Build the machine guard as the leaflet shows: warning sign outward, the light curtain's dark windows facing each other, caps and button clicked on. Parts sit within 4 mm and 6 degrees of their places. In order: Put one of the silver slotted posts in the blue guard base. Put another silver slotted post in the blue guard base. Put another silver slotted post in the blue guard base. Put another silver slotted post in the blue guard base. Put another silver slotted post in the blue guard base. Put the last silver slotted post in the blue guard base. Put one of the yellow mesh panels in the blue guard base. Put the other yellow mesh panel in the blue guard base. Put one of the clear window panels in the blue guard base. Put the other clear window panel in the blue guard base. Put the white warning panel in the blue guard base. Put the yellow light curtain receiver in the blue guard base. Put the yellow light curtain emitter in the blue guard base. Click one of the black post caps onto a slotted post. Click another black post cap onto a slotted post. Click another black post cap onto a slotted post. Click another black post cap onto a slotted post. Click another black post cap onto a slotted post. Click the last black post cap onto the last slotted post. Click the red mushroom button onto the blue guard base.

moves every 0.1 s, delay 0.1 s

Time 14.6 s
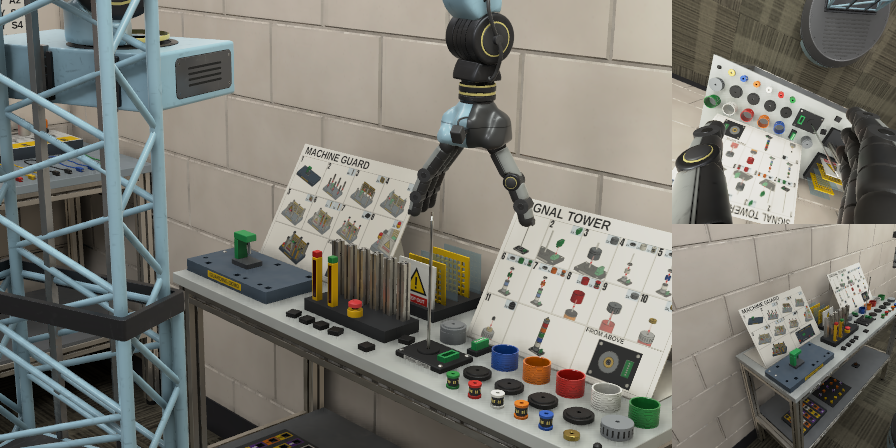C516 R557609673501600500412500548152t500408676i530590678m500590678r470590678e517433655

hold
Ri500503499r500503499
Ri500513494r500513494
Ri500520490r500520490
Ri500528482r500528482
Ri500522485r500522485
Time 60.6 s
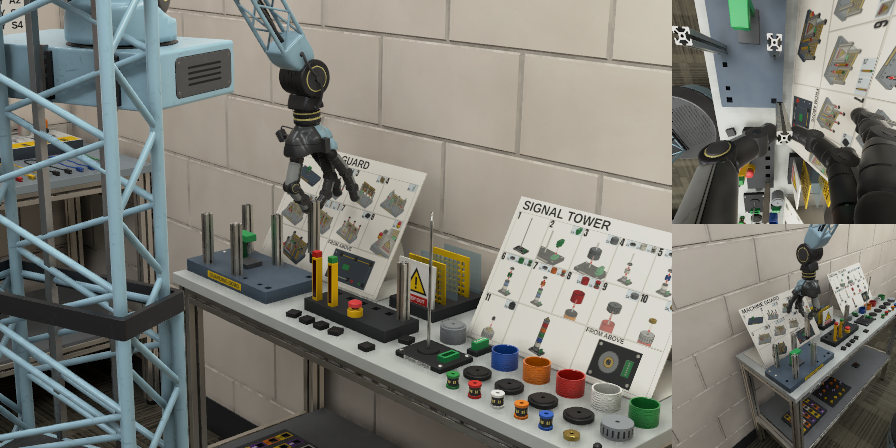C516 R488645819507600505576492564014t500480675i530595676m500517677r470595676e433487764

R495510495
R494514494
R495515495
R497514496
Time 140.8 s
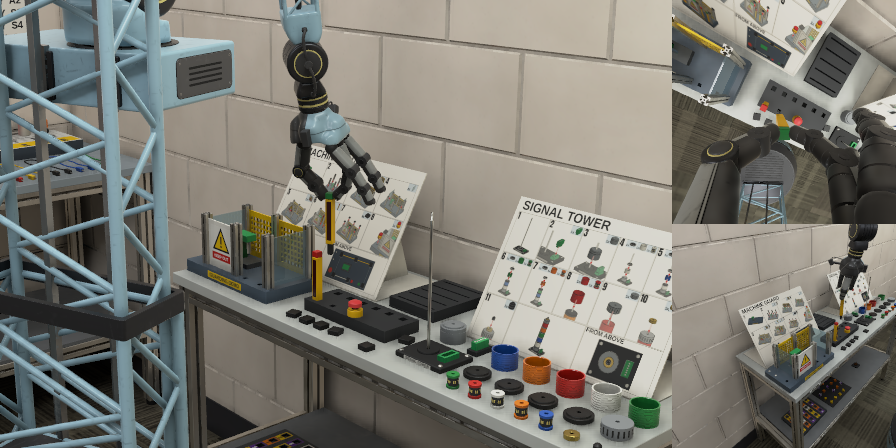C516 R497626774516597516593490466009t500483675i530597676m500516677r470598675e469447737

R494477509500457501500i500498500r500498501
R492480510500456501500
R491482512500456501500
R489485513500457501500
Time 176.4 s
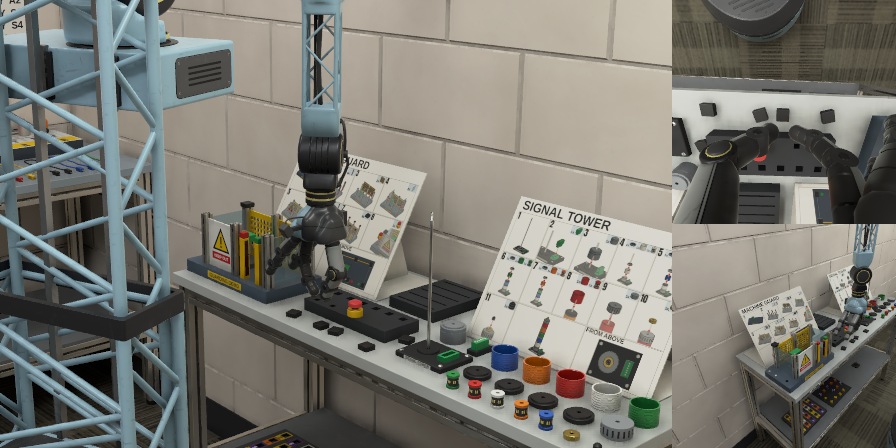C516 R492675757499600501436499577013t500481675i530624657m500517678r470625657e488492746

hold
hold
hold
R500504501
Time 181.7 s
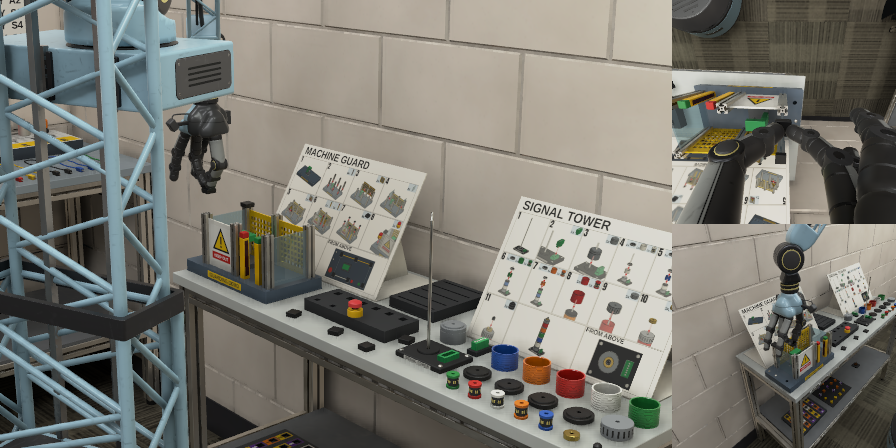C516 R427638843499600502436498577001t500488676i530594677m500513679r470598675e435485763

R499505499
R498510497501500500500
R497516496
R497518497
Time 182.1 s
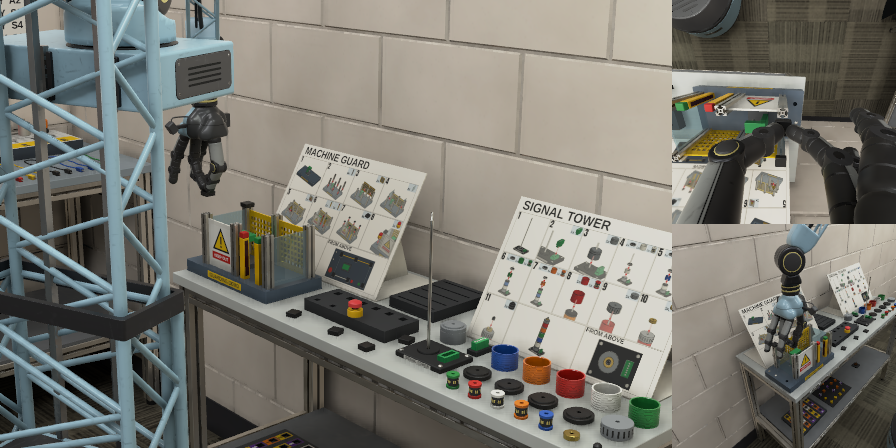C516 R426641842499600502436498577001t500488676i530594677m500513679r470598675e435486763

R499518497
R500515499
R500511500
R500510499
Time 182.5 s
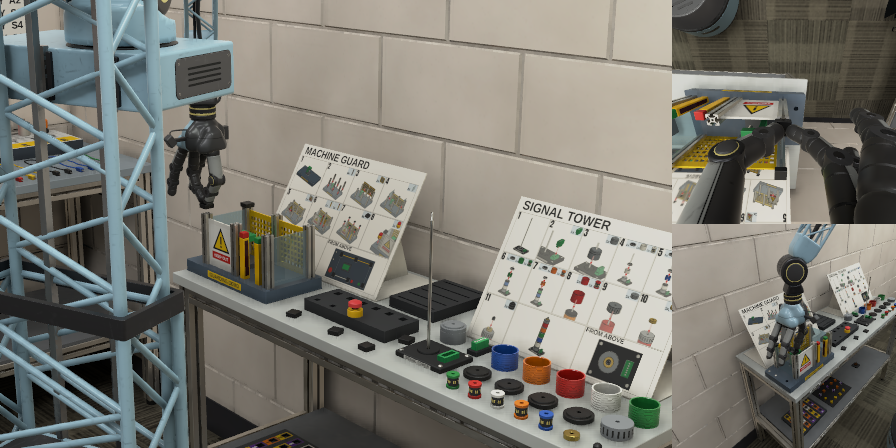C516 R426648842499600503436498577001t500488676i530594677m500513679r470598675e434491764

R501507500
R501506500
hold
hold
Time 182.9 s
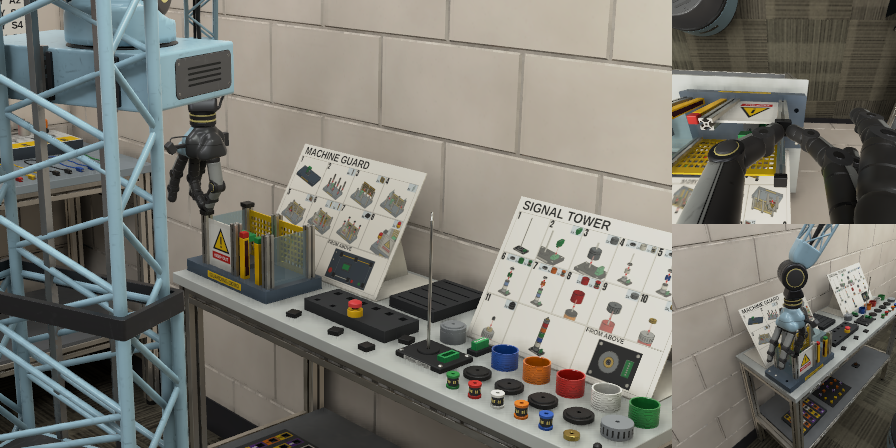C516 R426651842499600503436498577001t500488676i530594677m500513679r470598675e434494765

hold
hold
R500504499
R500506500
R500508499
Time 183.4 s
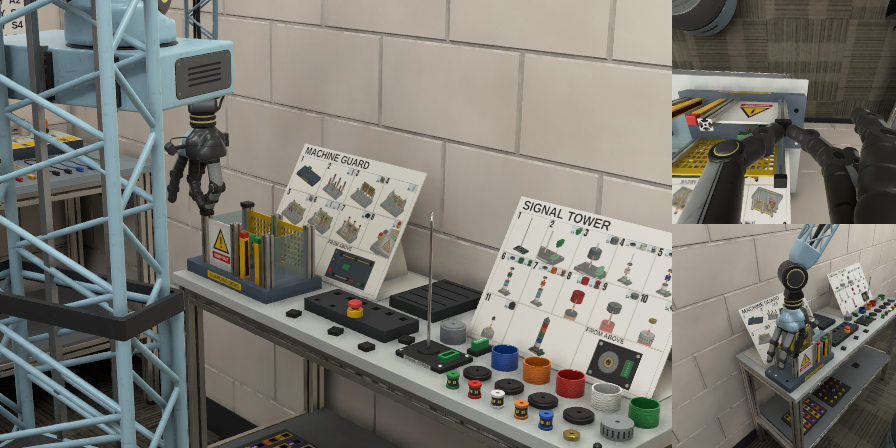C516 R426651842499600503436497577001t500488676i530594677m500513679r470598675e434495765

R500510499
R500511499
R500511499
hold
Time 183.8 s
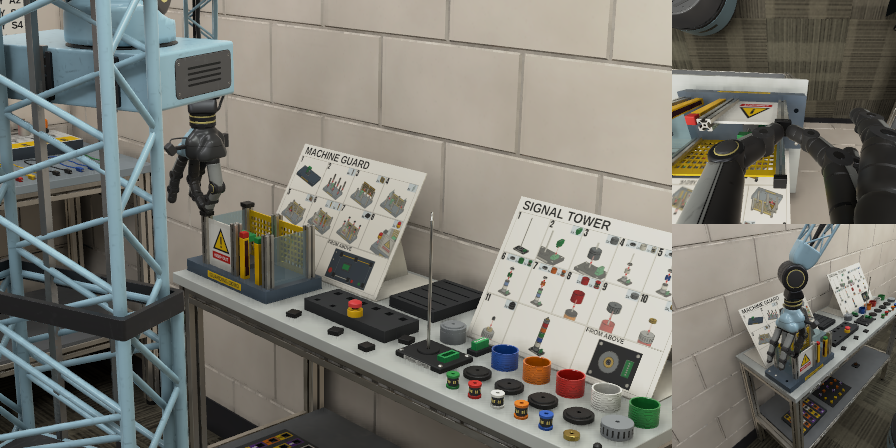C516 R425652842500600503436497577002t500488676i530594677m500513679r470598675e434495765

hold
R501509498500500501500
R501506499t500523487i500501500m500463478
R500503499t500516491i500508496m500473485r500506496
R500501499t500502497i500517491m500492495r500518488
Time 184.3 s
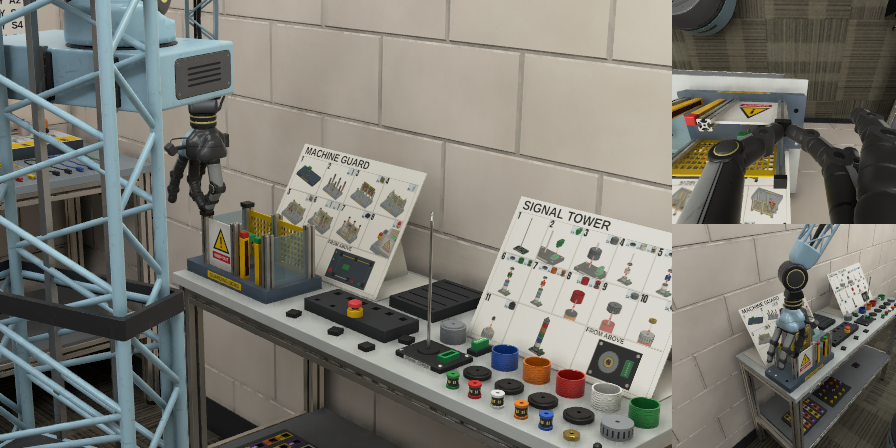C516 R426651842499600503436497577002t500488676i530595676m500513679r470598675e434495765

R500500499t500491500i500527482m500506499r500520487
R500499499t500490500i500522484m500509499r500519487
R500498500t500489501m500510501r500513490
R500498500t500495501i500506495m500506501
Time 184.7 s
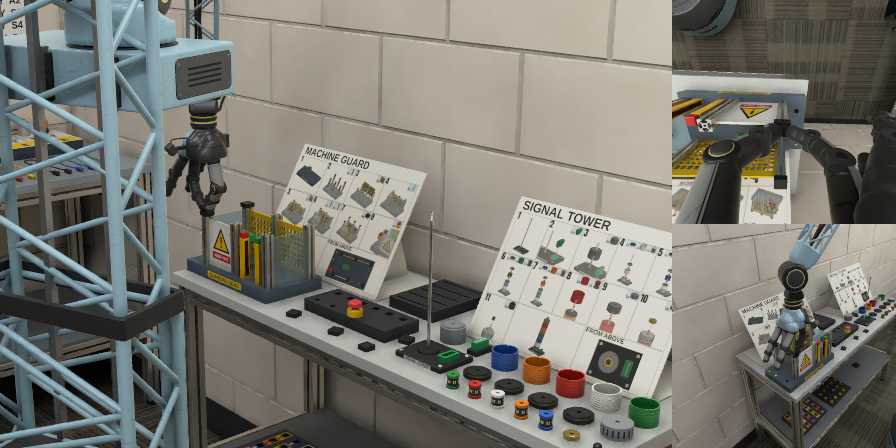C516 R426652842499600503436497577010t500482675i530618662m500515677r470617663e434495765

R500495500m500501500
R500491499t500502500m500499500
R502489496
R504489491500499500500t500507498i500497502m500491497r500497502
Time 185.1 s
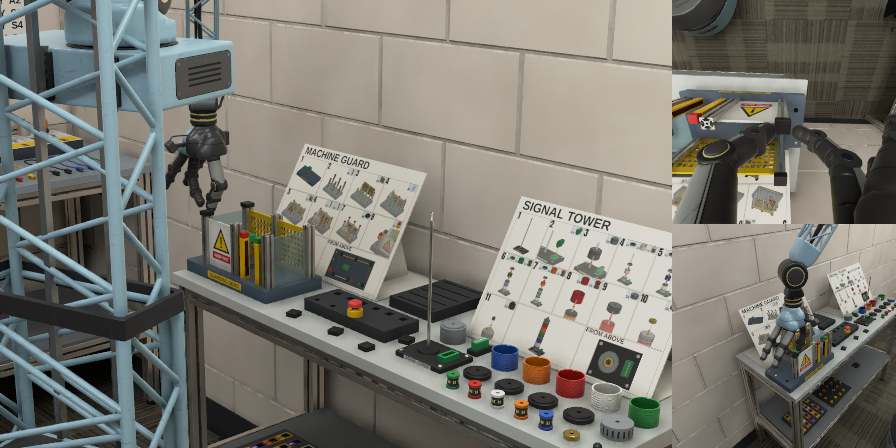C516 R426649842499600503436497577020t500477676i530625657m500520678r470624657e435493765

R508490483t500502500i500501500m500499500r500501500
R512491475500498500500t500501500i500501499m500499500r500501500
R518492466499498500500t500507497i500498502m500491497r500498502
R523493458499497500500t500500501i500501500m500501501r500499500
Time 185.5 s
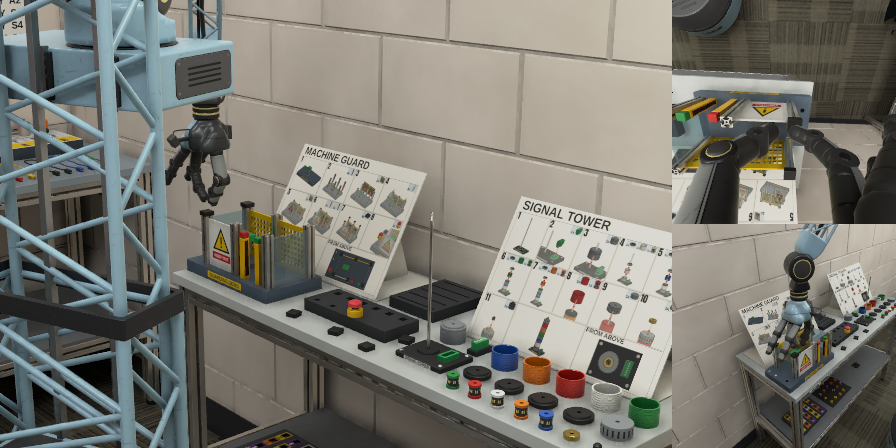C516 R428645835499600504435497576013t500481676i530624657m500517677r470625657e437485763

R528494451499497500500t500503499i500500501m500497499r500499500
R532495446499496500500t500497501i500502499m500505502r500505496
R535497445499495500500r500505496
R536499446499495500500
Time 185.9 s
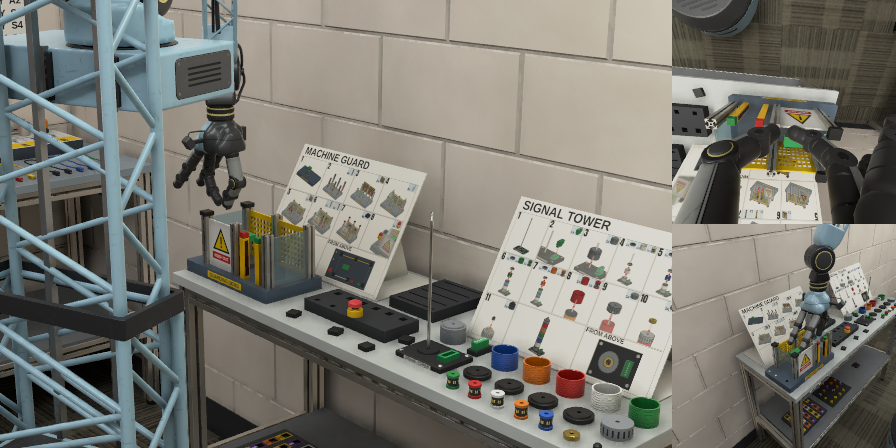C516 R439643815499600503431497572008t500483675i530625657m500514677r470619662e445473758

R537501447499494500500m500501501r500504497
R538503448499494500500
R541506450498494500500
R542509451498493500500
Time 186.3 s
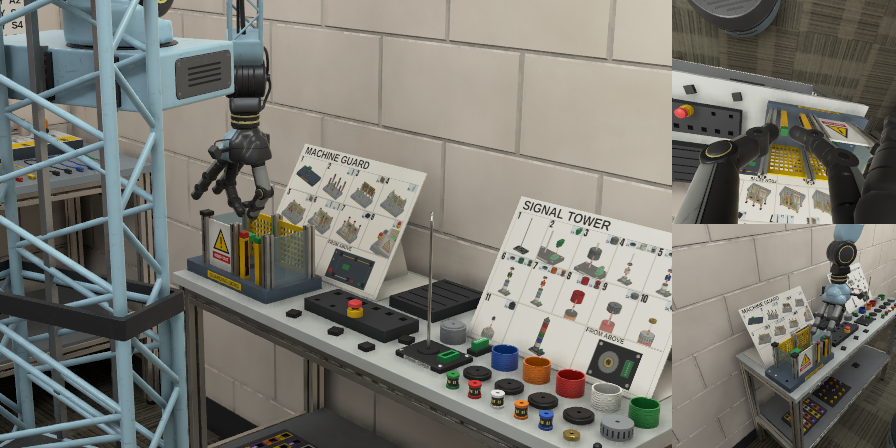C516 R455643793499600503425497566013t500481675i530625657m500517678r470624657e457466752

R543514452499493500500
R544518453499494500500
R546524454499496500500
R547530456499496500500
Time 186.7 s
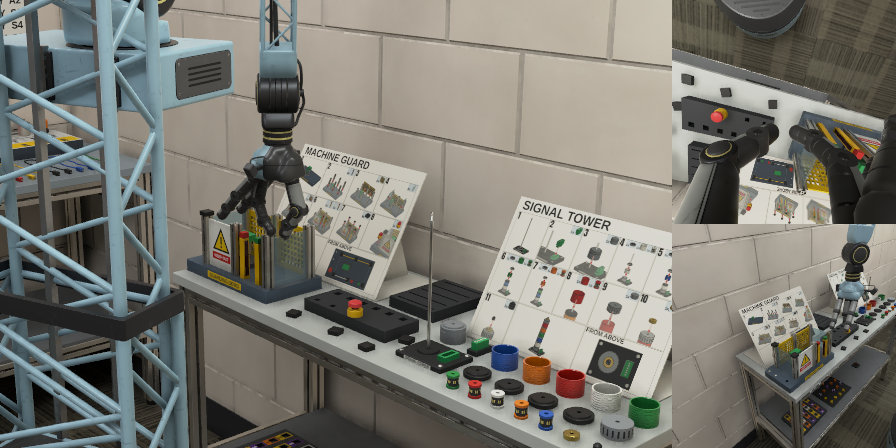C516 R473649773499600501419498559012t500481675i530625657m500517678r470624658e472467747

R544537460500496500500
R540542466500497499500
R533544472500498499500
R525541479500498500500
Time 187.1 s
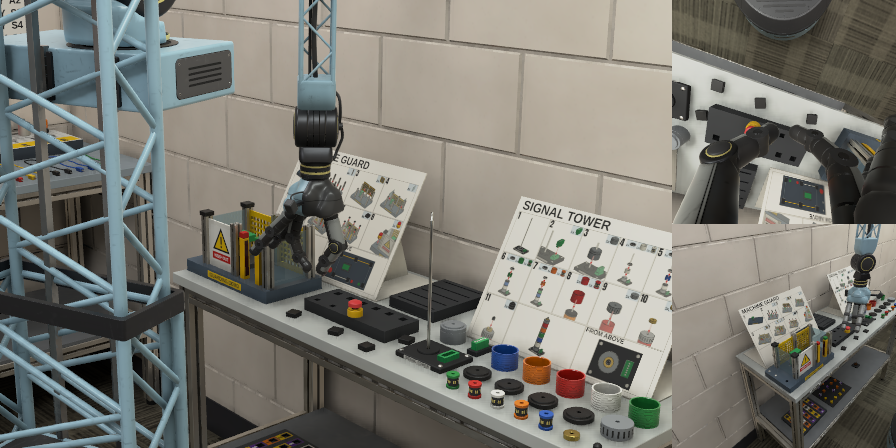C516 R491664756499600501416499554012t500481675i530625657m500517678r470624658e488480743

R517531486
R511520492
R505509496
R501502499500500499500
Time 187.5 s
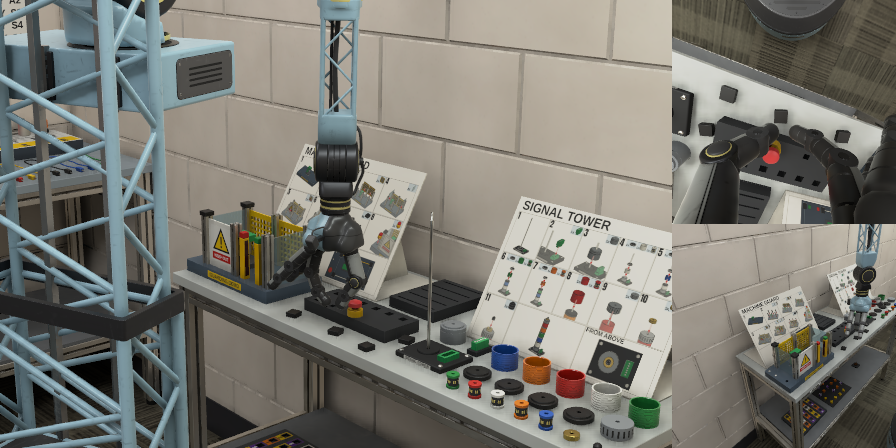C516 R500678749498600500415498553012t500481675i530625657m500517678r470624658e496494740

hold
hold
R500504500
R501509500
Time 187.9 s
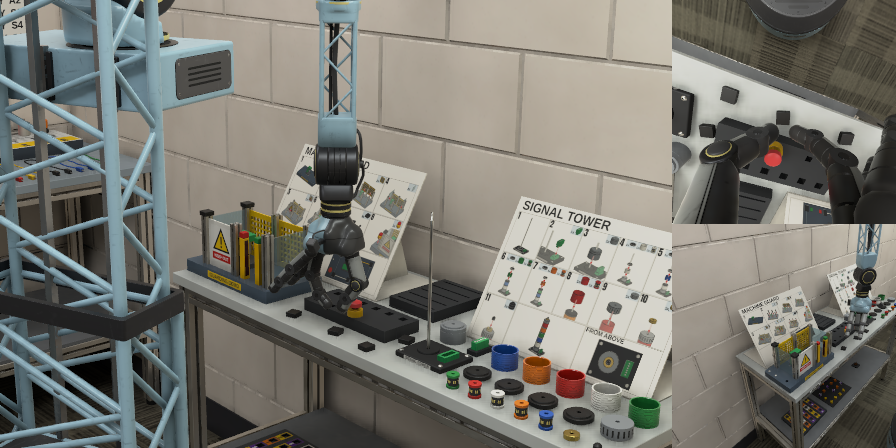C516 R500678749499600500415499553012t500481675i530625657m500517678r470624658e495494741

R501514500
R500516499
R500515500
R500513500
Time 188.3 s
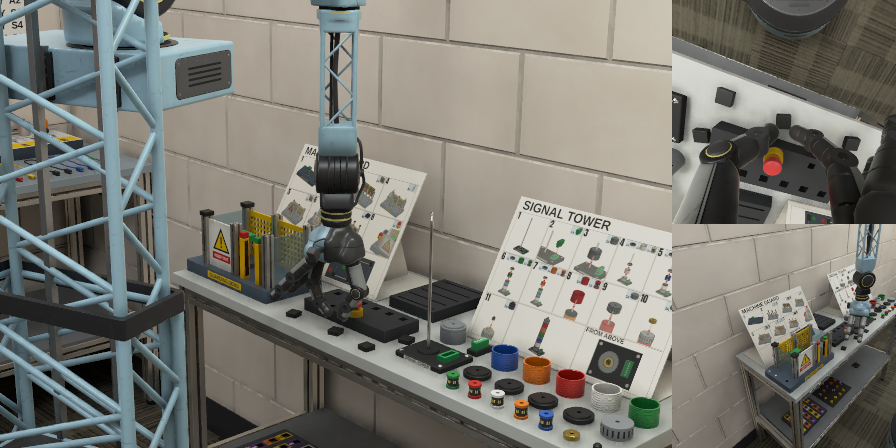C516 R500683749499600500415499553012t500481675i530625657m500517678r470624658e495499742

R500511500
R500508500t500501501m500498500
R500505500t500504501m500495500
Rm500495500
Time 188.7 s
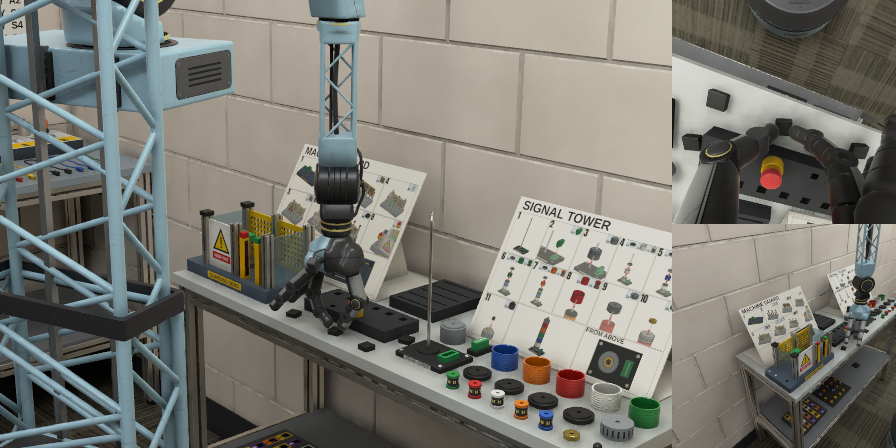C516 R500688749499600500415499553012t500481675i530625657m500517678r470624658e495503743

Rt500505500m500495500
Rt500506499m500494499
Rt500506500m500494500
Rt500506500m500499500
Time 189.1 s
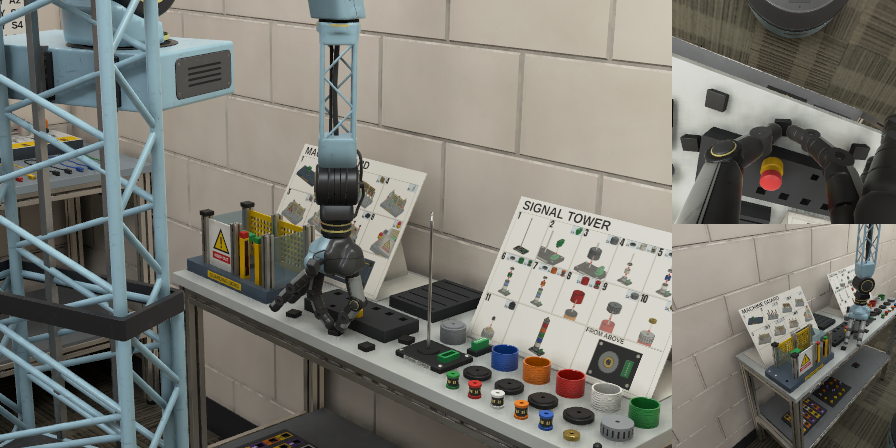C516 R500688749499600500415499553004t500485676i530625657m500513679r470624658e495504743

R500502499t500508497i500497502m500486494r500499501
Rt500516491i500493506m500473485r500496504
R500502500t500522486i500493506m500462477r500492507
R500498499i500492506r500491507
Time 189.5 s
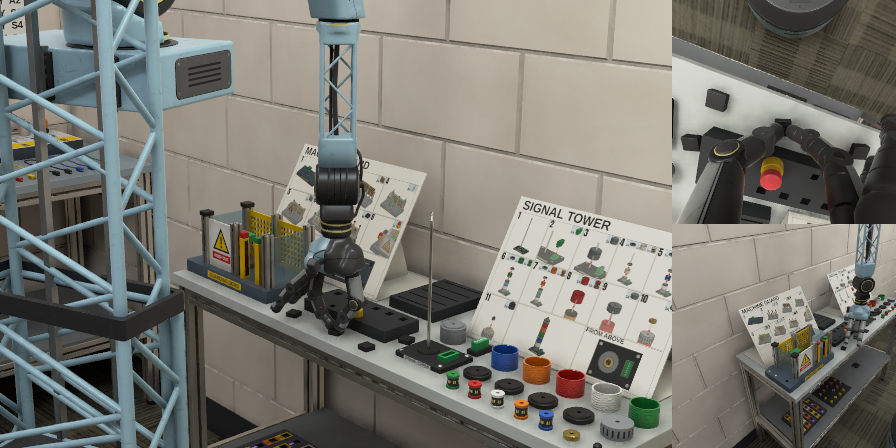C516 R500688749499600500415499553002t500488676i530620660m500513679r470622660e495504743

R500492499t500523487i500492506m500463478r500492506
R500480500i500492506r500492506
R500470501i500492505r500492505
R500463506i500492505r500492505
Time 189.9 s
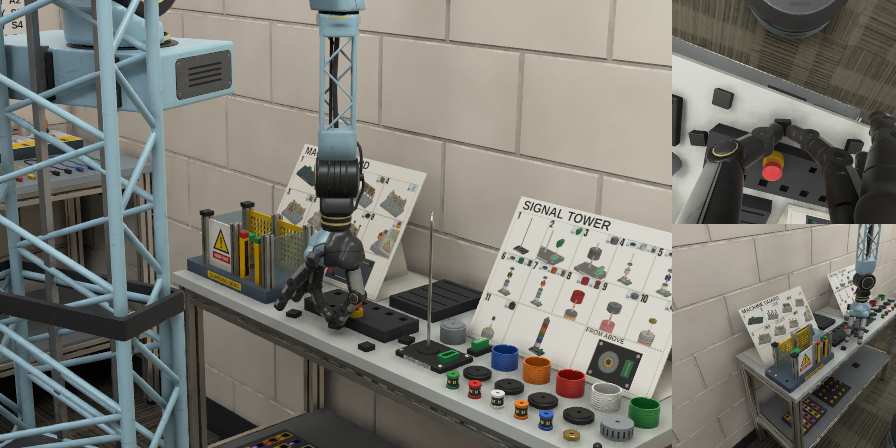C516 R500682749499600501415499553002t500487676i530611667m500512679r470612668e495500742

R499460511500501500500i500492505r500496503
R498460521500502500500i500492505r500495503
R497462532500503501500i500492504r500496502
R495465544499503501500i500496502r500501499
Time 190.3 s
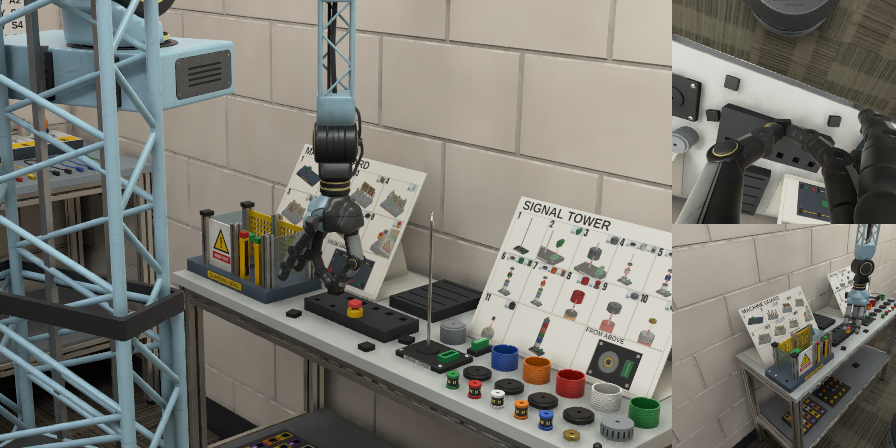C516 R499664758499600501416499555002t500487676i530600674m500512679r470601675e494481739

R493467554500504500500i500497501
R489470560500505500500i500497501
R486472562500506500500
R484475561500507501500
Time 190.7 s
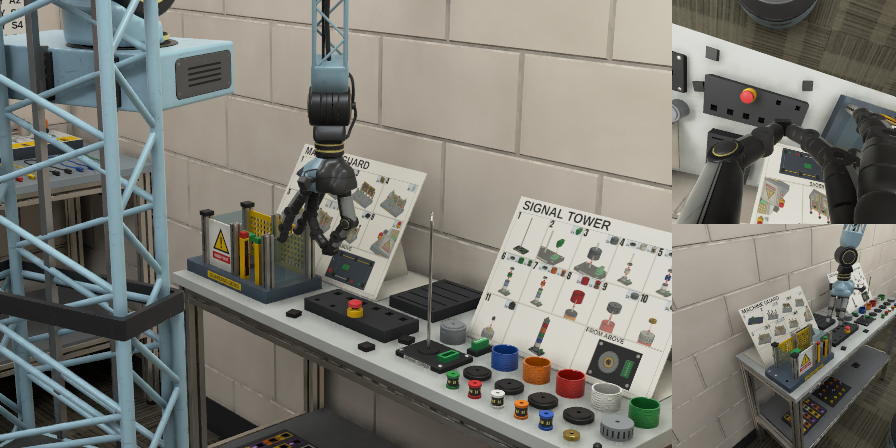C516 R496652778499600501420499559002t500487676i530596676m500512679r470603674e491475738

R481477561501507501500
R478480560501508500500
R476482558501508500500
R473484558501507500500
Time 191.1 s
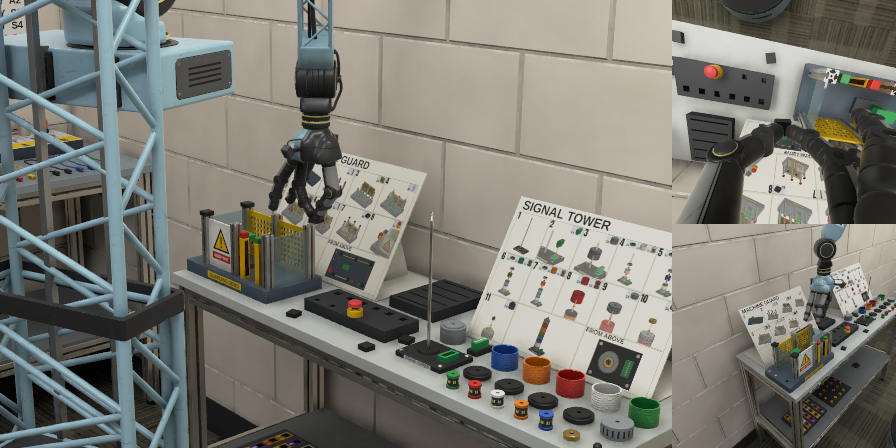C516 R488643803499600501427498568002t500487676i530595676m500512679r470603673e484474743

R472486556501506500500
R470489553501505500500
R470491549501504500500
R473493541501504500500
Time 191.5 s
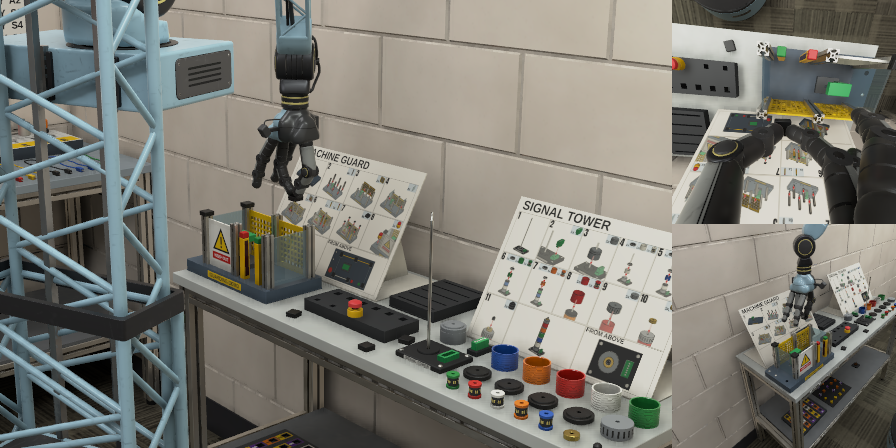C516 R474637829499600502433498575002t500487676i530595676m500512679r470603673e471481752

R478496532
R485498521501502499500
R491502512
R496505506
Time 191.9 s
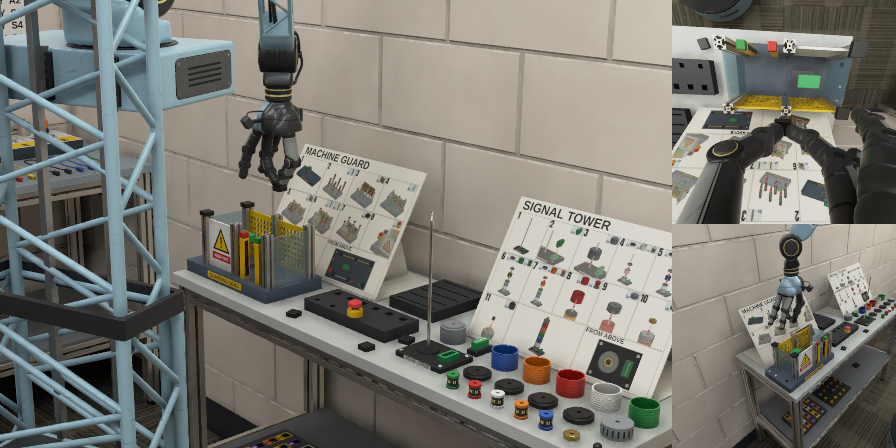C516 R468636838499600502436498577002t500487676i530595676m500512679r470603673e465484756

R499507502
R500505500
hold
hold
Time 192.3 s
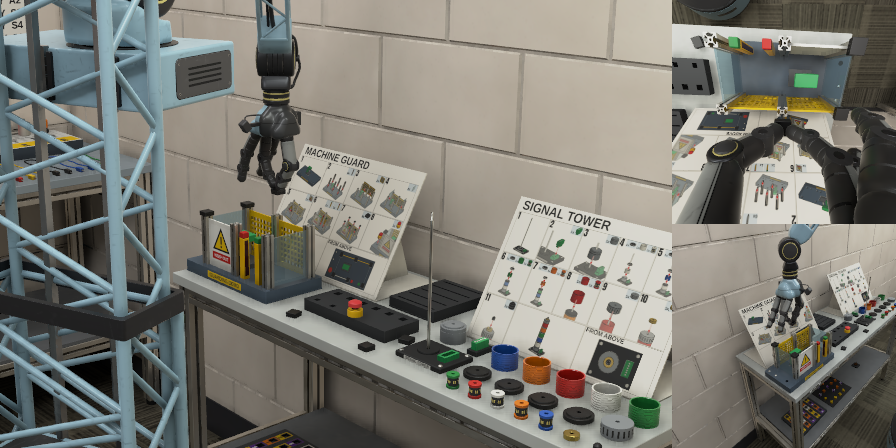C516 R467638840500600503436498577002t500487676i530595676m500512679r470603673e464487757

hold
R500506499
R499511498499500501500
R498517498
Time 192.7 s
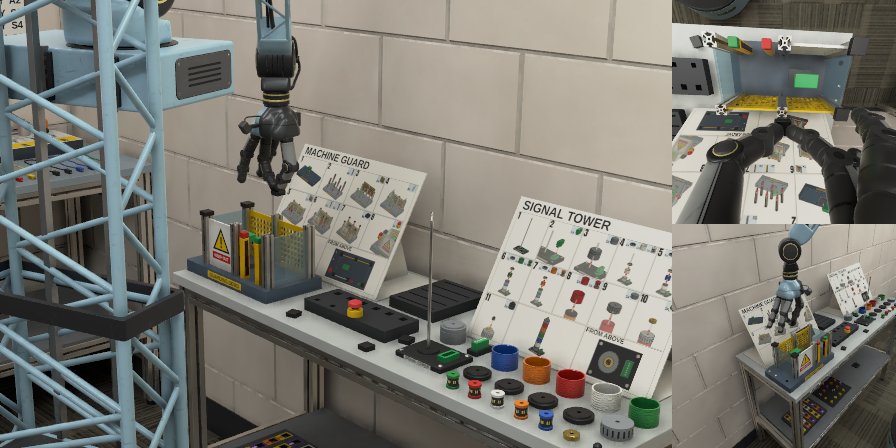C516 R467640839499600503436498577002t500487676i530595676m500512679r470603673e464487757

R499519499
R499518499
R499515499
R500511500
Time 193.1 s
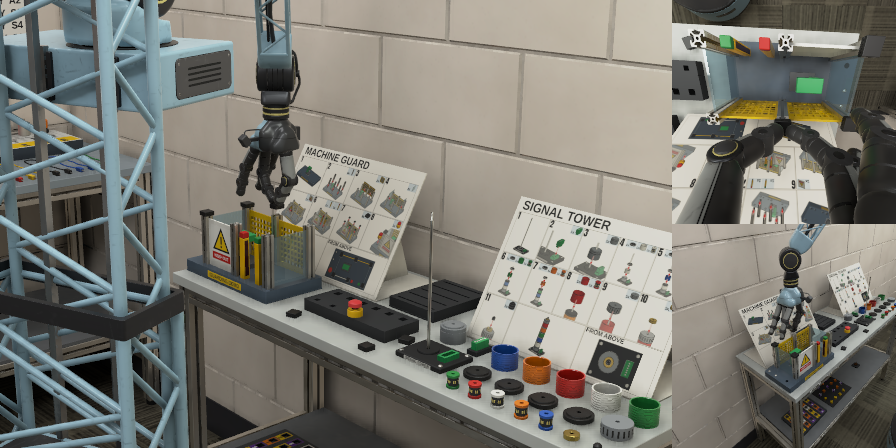C516 R466647839499600502436498577002t500487676i530595676m500512679r470603673e464494758

R500510499
R501507500
R500506500
hold
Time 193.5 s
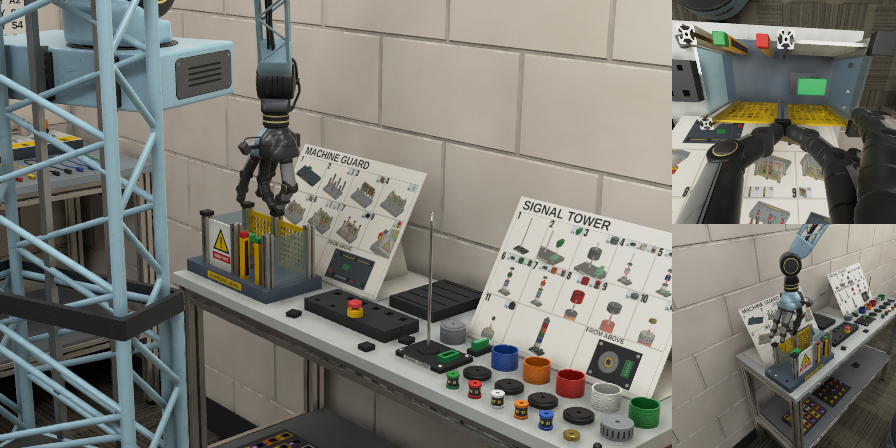C516 R466651839499600502436498577002t500487676i530595676m500512679r470603673e464498759

hold
hold
hold
R500504499
R500506499
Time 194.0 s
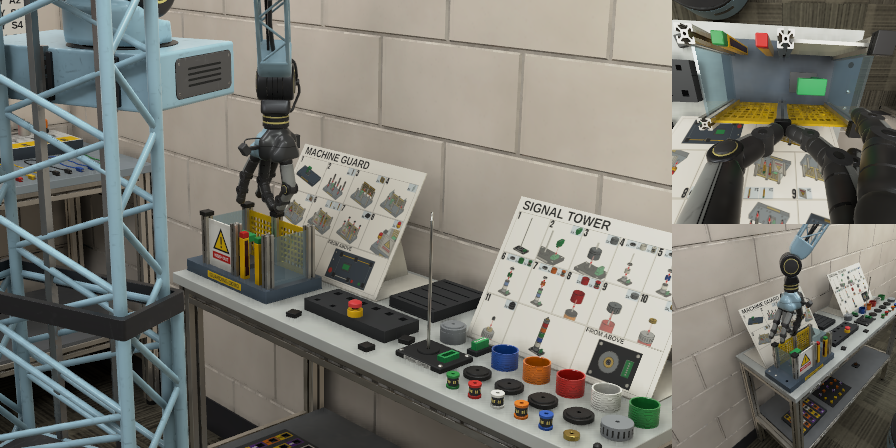C516 R466651839499600502436498577002t500487676i530595676m500512679r470603673e464498759

R500508499
R500510500
R500511499
R500512499
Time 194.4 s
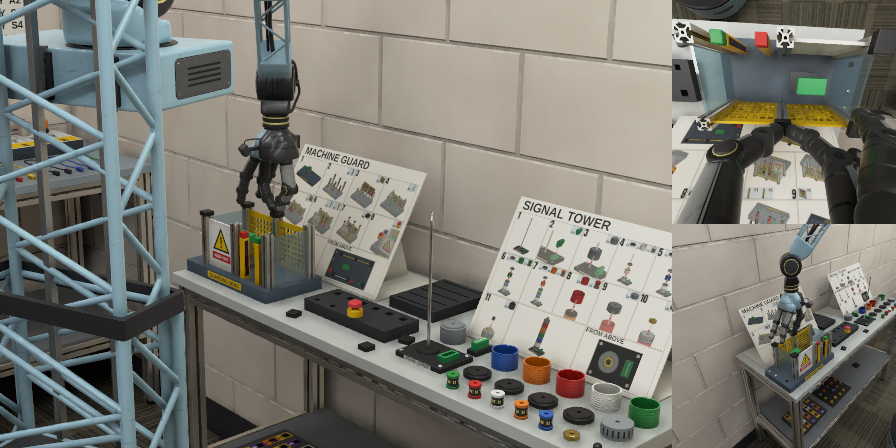C516 R466652839499600502436498577002t500487675i530595676m500512679r470603673e464499759

hold
hold
R500509499
R500506499t500523488m500464479r500506496
R500504499t500516492i500507496m500473485r500510494
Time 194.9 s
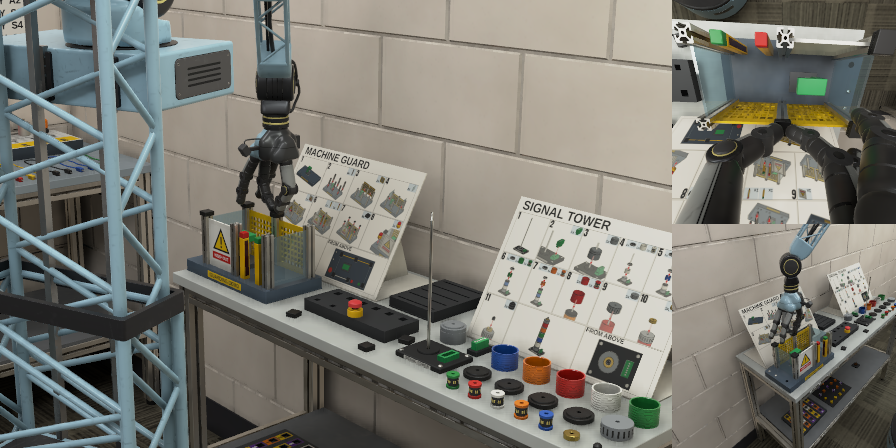C516 R466652839499600502436498577002t500487675i530595676m500512678r470603673e464499759

R500501499t500502498i500517491m500492495r500517488
R501500499t500492500i500522487m500506499r500513491
Rt500491501i500520487m500509500r500514489
R500499499t500490501i500514489m500511501r500506494
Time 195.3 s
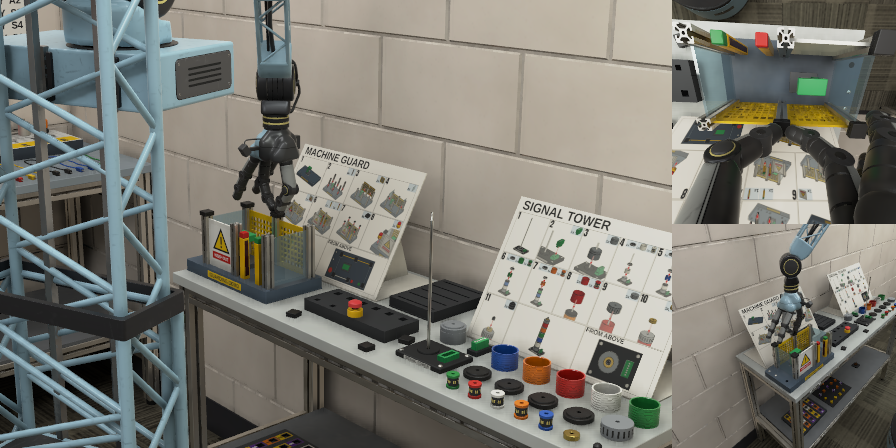C516 R466652839499600502436498577005t500484675i530613666m500513677r470617663e464498759

R500498500t500492501i500508493m500506501r500506494
R500495500t500497500m500501500
R500491499t500503500m500498500r500503498
R503490496t500502500i500501499m500499500
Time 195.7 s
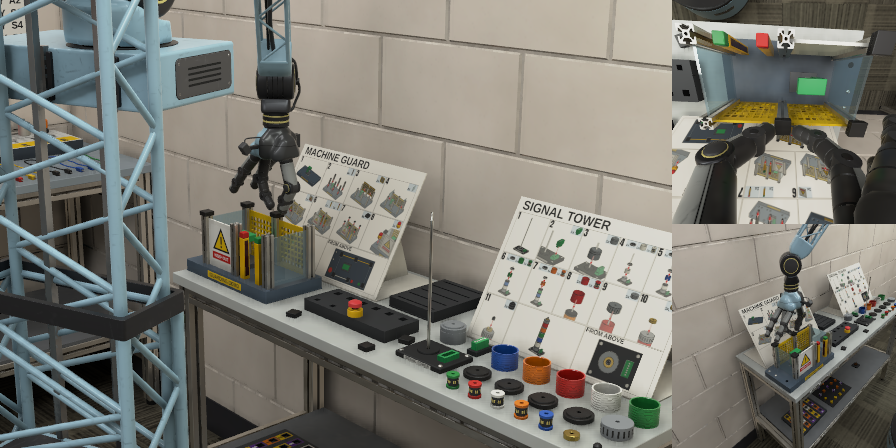C516 R466650839499600502436498577021t500476676i530624658m500521678r470624657e464497759

R507491492t500507498i500498502m500490497r500497503
R512494484t500501500i500501500m500499500r500499501
R517496477501500499500t500503499m500497499
R524497467t500509497i500496503m500489496r500497502
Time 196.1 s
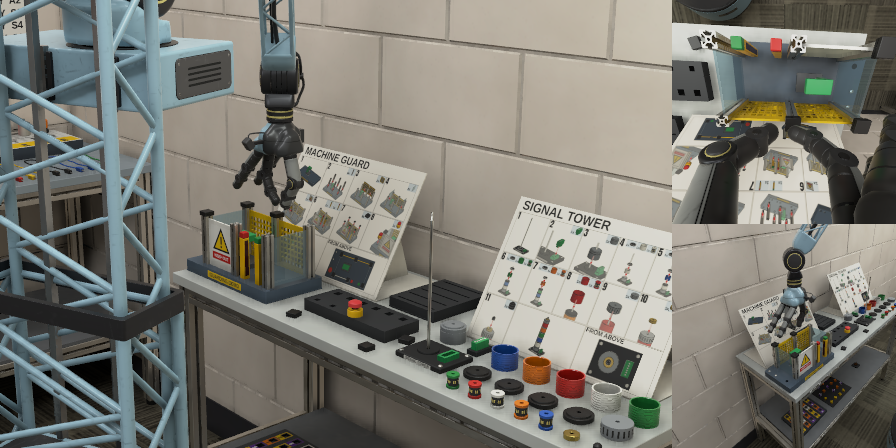C516 R470647834499600502436498577012t500480675i530625657m500516677r470624658e466492757

R529499458501500499500t500501500i500499500m500499500r500500499
R532501451501500498500t500505498i500499501m500492497r500498502
R533502447501500498500t500496502i500505496m500507503r500503497
R532504445501500498500
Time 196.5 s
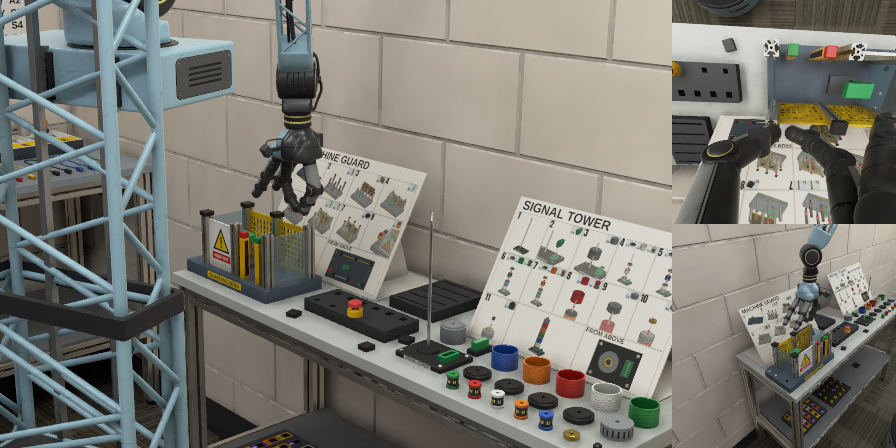C516 R482647816502600505436498577002t500485674i530619662m500510675r470623658e473482752

R531506444501500497500i500505496
R529509442501500497500r500505496
R527511442502500497500r500505496
R526514441502500497500
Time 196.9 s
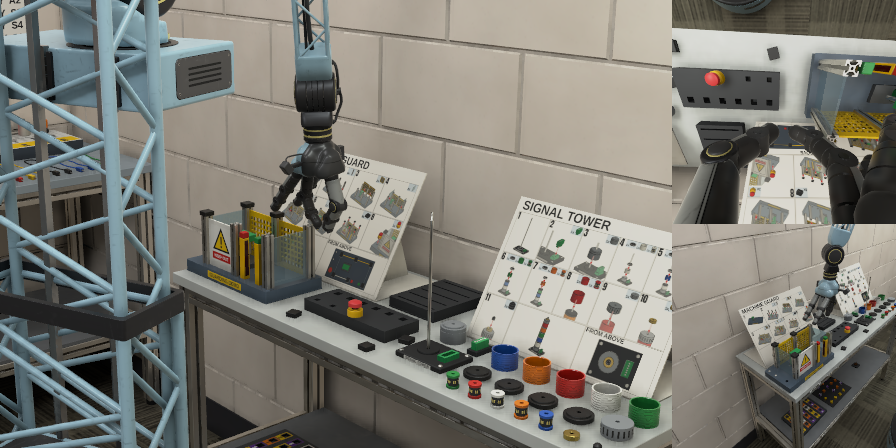C516 R496651789506600508436498576012t500481676i530624657m500517678r470623659e480474745

R525517441502500496500r500502498
R522521440502500496500
R520524440501500497500
R520527439501500497500
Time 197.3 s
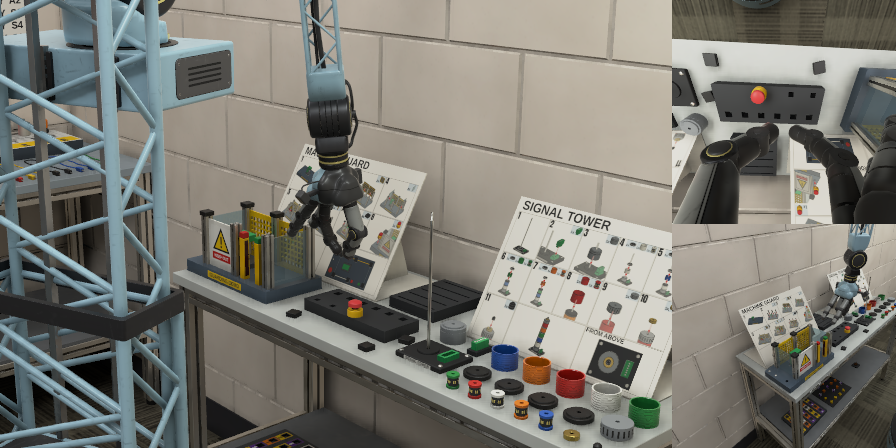C516 R504658768510599511435498576012t500481676i530625657m500517678r470625657e481475745

R519529438501500497500
R515528441501500497500e507532505
R512526447501500498500e512533501
R510524455501500498500
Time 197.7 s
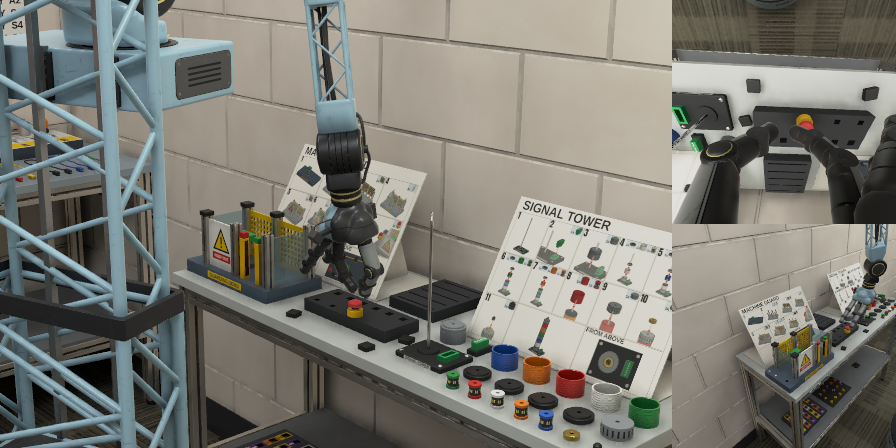C516 R512671740513598513435499576012t500481676i530625657m500517678r470625657e486490747

R507521465
R503515476
R502509485
R502504493
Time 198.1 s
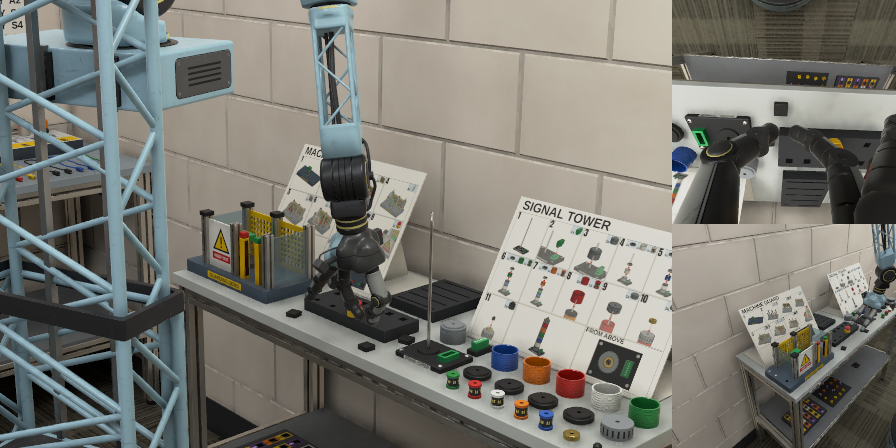C516 R514678729514598513435499576012t500481676i530625657m500517678r470625657e488499747

hold
hold
hold
R499505499
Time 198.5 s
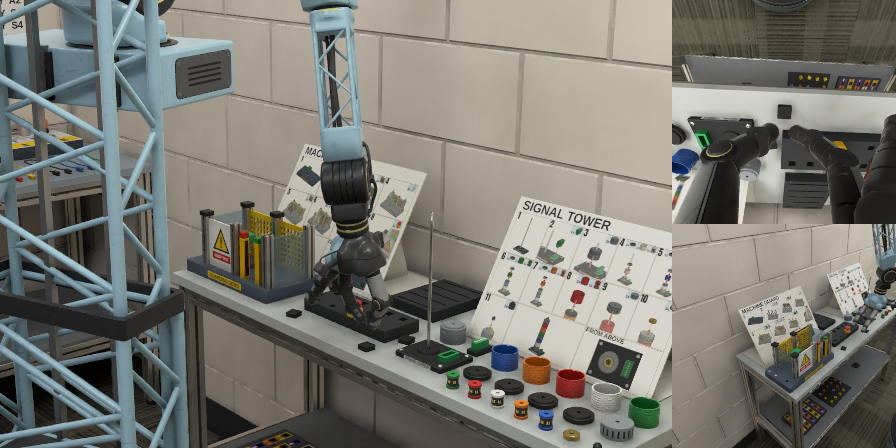C516 R514678729514598513435499576012t500481676i530625657m500517678r470625657e488499747

R498509499
R498514499500501500500
R498515500
R499515500
